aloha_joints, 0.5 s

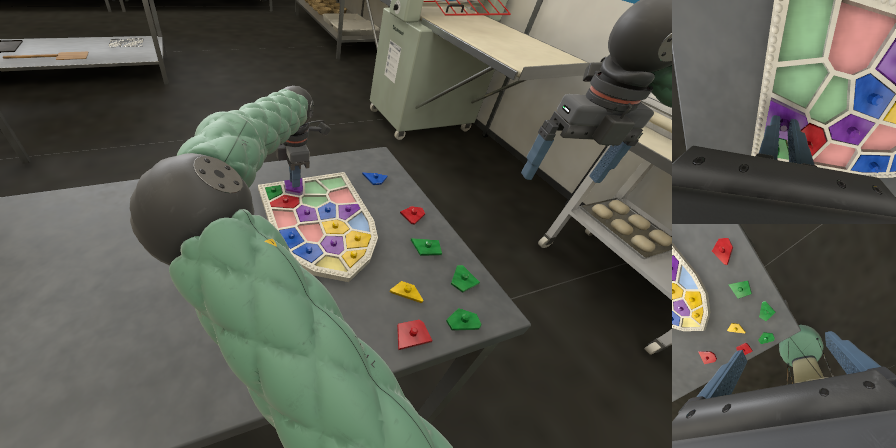R joints 101 18 -65 101 -73 115 -91, 638 68 307, 0 0 -100, 0 -100 0, 110. L joints -59 136 41 69 121 -75 -60, 931 529 43, 0 0 -100, -95 -31 0, 13. Torso joints 532. Base. Camera 177 482 615, 72 -7 -69, -3 -100 8
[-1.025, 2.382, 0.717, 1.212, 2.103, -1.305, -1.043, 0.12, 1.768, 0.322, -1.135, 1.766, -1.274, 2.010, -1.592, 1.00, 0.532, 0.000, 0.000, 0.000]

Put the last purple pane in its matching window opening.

[-1.029, 2.380, 0.716, 1.214, 2.102, -1.300, -1.043, 0.07, 1.768, 0.322, -1.135, 1.765, -1.275, 2.010, -1.592, 1.00, 0.532, 0.000, 0.000, 0.000]
